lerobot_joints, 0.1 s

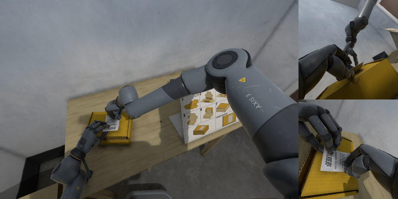R joints 92 22 -111 93 58 -23 51, 504 167 100, -2 -3 -100, 43 90 -4, 8, tips 17 36 123, 25 61 126, 6 60 126, -14 58 121. L joints -35 13 -6 106 -40 40 53, 425 203 115, 73 -46 -50, -47 19 -86, 18, tips 17 -27 124, 25 -62 124, 6 -62 124, -14 -63 121. Torso joints 698. Base. Head -2 49. Camera 127 -4 670, 66 -2 -75, -3 -100 0
{"right_j1.pos": 92.4, "right_j2.pos": 21.7, "right_j3.pos": -111.3, "right_j4.pos": 92.6, "right_j5.pos": 58.2, "right_j6.pos": -22.6, "right_j7.pos": 51.1, "right_grip.pos": 8, "right_thumb_x.pos": 16.9, "right_thumb_y.pos": 35.9, "right_thumb_z.pos": 122.8, "right_index_x.pos": 24.7, "right_index_y.pos": 60.6, "right_index_z.pos": 126.1, "right_middle_x.pos": 5.6, "right_middle_y.pos": 59.7, "right_middle_z.pos": 125.9, "right_ring_x.pos": -13.5, "right_ring_y.pos": 57.8, "right_ring_z.pos": 121.1, "left_j1.pos": -35.1, "left_j2.pos": 13.0, "left_j3.pos": -5.5, "left_j4.pos": 105.6, "left_j5.pos": -40.3, "left_j6.pos": 40.3, "left_j7.pos": 52.7, "left_grip.pos": 19, "left_thumb_x.pos": 16.9, "left_thumb_y.pos": -27.1, "left_thumb_z.pos": 123.7, "left_index_x.pos": 24.9, "left_index_y.pos": -62.2, "left_index_z.pos": 124.4, "left_middle_x.pos": 5.6, "left_middle_y.pos": -61.7, "left_middle_z.pos": 124.3, "left_ring_x.pos": -14.0, "left_ring_y.pos": -62.7, "left_ring_z.pos": 120.6, "t1.pos": 697.5, "forward.pos": 0.0, "left.pos": 0.0, "turn_left.pos": 0.0, "pan.pos": -1.6, "tilt.pos": 48.7}

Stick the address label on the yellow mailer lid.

{"right_j1.pos": 92.9, "right_j2.pos": 17.3, "right_j3.pos": -111.5, "right_j4.pos": 89.4, "right_j5.pos": 60.8, "right_j6.pos": -23.2, "right_j7.pos": 50.8, "right_grip.pos": 6, "right_thumb_x.pos": 16.9, "right_thumb_y.pos": 36.0, "right_thumb_z.pos": 123.9, "right_index_x.pos": 24.7, "right_index_y.pos": 58.6, "right_index_z.pos": 125.1, "right_middle_x.pos": 5.6, "right_middle_y.pos": 57.7, "right_middle_z.pos": 124.9, "right_ring_x.pos": -13.9, "right_ring_y.pos": 57.7, "right_ring_z.pos": 121.1, "left_j1.pos": -34.9, "left_j2.pos": 13.1, "left_j3.pos": -5.5, "left_j4.pos": 105.4, "left_j5.pos": -40.3, "left_j6.pos": 40.3, "left_j7.pos": 52.9, "left_grip.pos": 19, "left_thumb_x.pos": 16.9, "left_thumb_y.pos": -28.1, "left_thumb_z.pos": 123.7, "left_index_x.pos": 25.3, "left_index_y.pos": -61.7, "left_index_z.pos": 124.4, "left_middle_x.pos": 5.6, "left_middle_y.pos": -61.2, "left_middle_z.pos": 124.4, "left_ring_x.pos": -14.2, "left_ring_y.pos": -62.8, "left_ring_z.pos": 120.5, "t1.pos": 697.1, "forward.pos": 0.0, "left.pos": 0.0, "turn_left.pos": 0.0, "pan.pos": -1.5, "tilt.pos": 48.7}
